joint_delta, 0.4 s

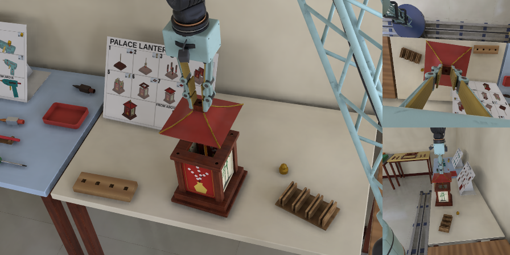R joints 36 31 109 0 41 -123, 601 -417 373, 0 1 -100, 100 -6 0, 27. Torso joints 235. Base. Camera 166 568 1318, 31 -65 -70, -94 -34 -10

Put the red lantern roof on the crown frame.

R501511508500481499473
